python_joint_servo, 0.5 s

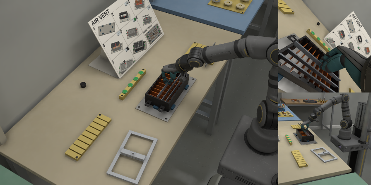R joints 64 8 62 118 -25 20 21, 506 -25 933, 4 -2 -100, 100 -9 4, 0, tips 12 32 104, 20 44 105, 6 45 105. Torso joints 474. Base. Camera 76 924 1922, 36 -60 -71, -86 -50 -2
arm.servo_j([1.110, 0.137, 1.081, 2.068, -0.433, 0.342, 0.368])
arm.gripper.move(0.000)
arm.move_thumb(0.012, 0.032, 0.104)
arm.move_index(0.020, 0.044, 0.105)
arm.move_middle(0.006, 0.045, 0.105)
torso.move(0.474)
base.move(0.000, 0.000, 0.000)

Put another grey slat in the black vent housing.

arm.servo_j([1.040, 0.136, 1.018, 2.091, -0.528, 0.308, 0.459])
arm.move_thumb(0.013, 0.036, 0.103)
arm.move_index(0.019, 0.041, 0.104)
arm.move_middle(0.005, 0.044, 0.104)
